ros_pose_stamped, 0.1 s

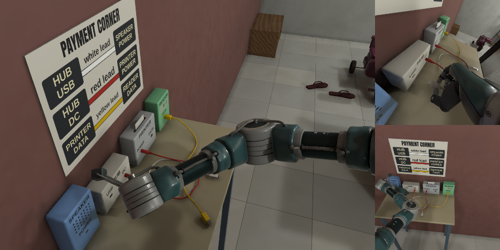R 635 -25 37, 33 4 -94, 13 -99 0, 5, tips 19 32 107, 18 59 109, 6 45 63, -10 42 56, -22 41 51. Base. Camera 286 395 702, 34 -72 -61, -90 -43 0
pose: {position: {x: 0.6352, y: -0.0247, z: 0.0372}, orientation: {x: -0.983, y: -0.063, z: -0.171, w: 0.012}}
gripper: {position: 0.0050}
thumb: {thumb_x: 0.0188, thumb_y: 0.0322, thumb_z: 0.1071}
index: {index_x: 0.0180, index_y: 0.0592, index_z: 0.1091}
middle: {middle_x: 0.0061, middle_y: 0.0453, middle_z: 0.0625}
ring: {ring_x: -0.0104, ring_y: 0.0424, ring_z: 0.0560}
little: {little_x: -0.0219, little_y: 0.0413, little_z: 0.0508}
base: {forward: 0.0000, left: 0.0000, turn_left: 0.000}

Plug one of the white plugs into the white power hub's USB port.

pose: {position: {x: 0.6404, y: -0.0249, z: 0.0316}, orientation: {x: -0.983, y: -0.058, z: -0.173, w: 0.008}}
gripper: {position: 0.0000}
thumb: {thumb_x: 0.0206, thumb_y: 0.0537, thumb_z: 0.0934}
index: {index_x: 0.0232, index_y: 0.0372, index_z: 0.0937}
middle: {middle_x: 0.0061, middle_y: 0.0445, middle_z: 0.0631}
ring: {ring_x: -0.0106, ring_y: 0.0426, ring_z: 0.0558}
little: {little_x: -0.0215, little_y: 0.0413, little_z: 0.0508}
base: {forward: -0.0001, left: 0.0000, turn_left: 0.000}
